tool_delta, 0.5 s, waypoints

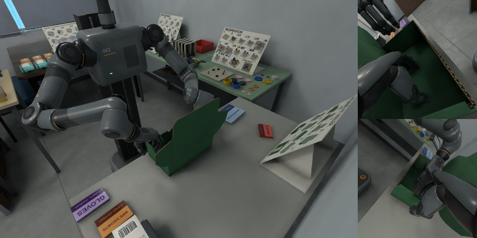R -140 550 507, 0 100 -1, 77 1 64, 34, tips 16 21 124, 26 72 124, 6 72 124, -15 73 121. L 16 637 618, 5 100 3, 71 -6 71, 69, tips 16 -4 123, 28 -90 125, 6 -88 125, -16 -89 121. Base. Camera 1458, -2 62 78, 100 4 0

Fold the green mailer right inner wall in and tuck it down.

R498500509500500500499t500500499i500500500m500501499r500499500 L501500513496501500506t500500500i500501499m500490501r500500500
